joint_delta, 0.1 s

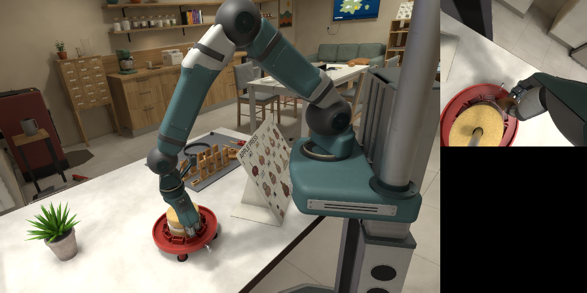R joints -28 38 112 37 -107, 447 161 139, 34 -47 -81, -61 54 -57, 14, tips 15 39 124, 24 69 125, 6 66 123. Torso joints 729. Base. Camera 153 719 656, 26 -87 -42, -96 -25 -9

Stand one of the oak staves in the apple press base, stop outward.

R512502502497498507t500497500i500503500m500505502 B500500500
